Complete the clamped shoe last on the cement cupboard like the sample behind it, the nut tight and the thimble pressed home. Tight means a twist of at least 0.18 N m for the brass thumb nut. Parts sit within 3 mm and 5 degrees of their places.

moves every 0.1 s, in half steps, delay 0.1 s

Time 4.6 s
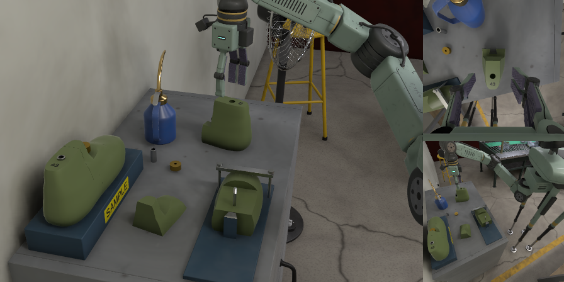C531 R511627520500600500549500587072e593606517

hold
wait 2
R500500498
hold
hold
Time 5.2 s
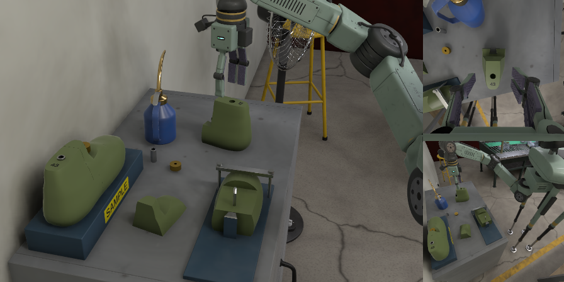C531 R511627520501600500549500587072e592606517

hold
R500514498
R502528498
R502542500e514520511
R500550498500502502500e516522512
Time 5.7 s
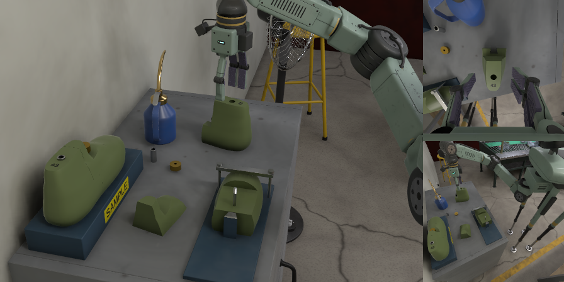C531 R512630520501600500549500587072e593608518

R498546498e512522511
R500534500500500500491
R500520500
R500510500
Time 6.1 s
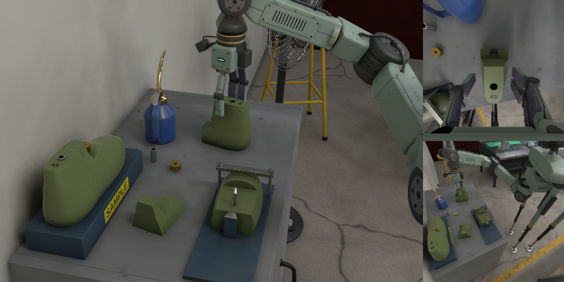C531 R512640520500600500549500587070e596613521

R500504500
hold
R500500500500500500460
R500500500500500500460
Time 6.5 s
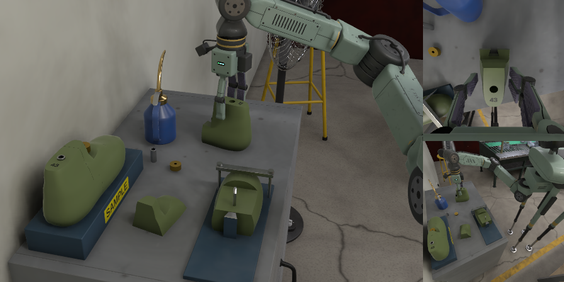C531 R512641520500600500549500587062e596613521

R500500500500500500460
R500500500500500500460
R500500500500500500490
R500500500500500500490
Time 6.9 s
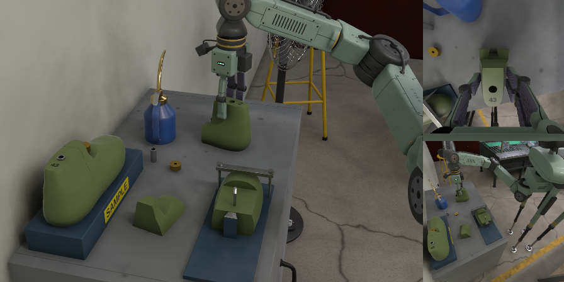C531 R512641520500600500549500587051e596613521

R500500500500500500490
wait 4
R500484500
R500466500
R500446500e490472488
R502436500e491464484
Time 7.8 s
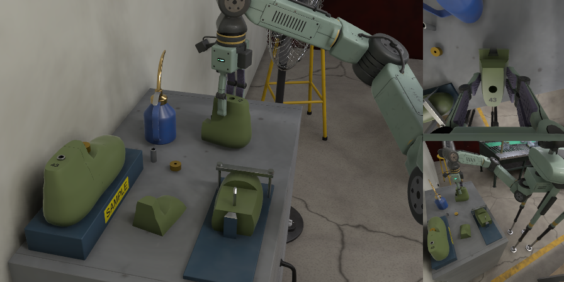C531 R512638520500600500549500587051e595612520

R500450498e495472487
R500472498
R498488500
R500494500
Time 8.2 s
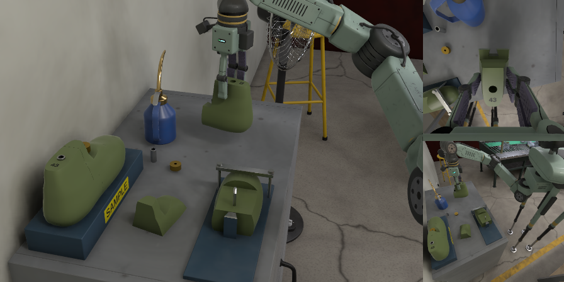C531 R512628520500600500549500587051e593606518

hold
hold
R500494490503504505500
R499488477506510510500
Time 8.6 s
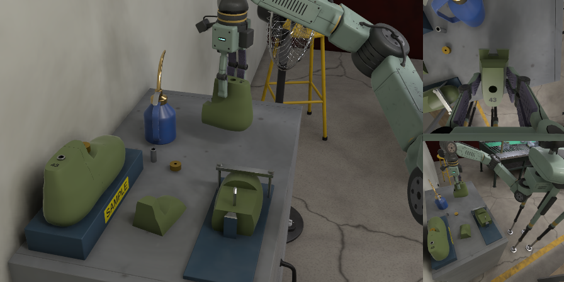C531 R512628519500600500550500587051e594605518

R501478455510518519500
R503470439513526525500
R504466425512532529500e547472492
R502464416508534530500e540466486
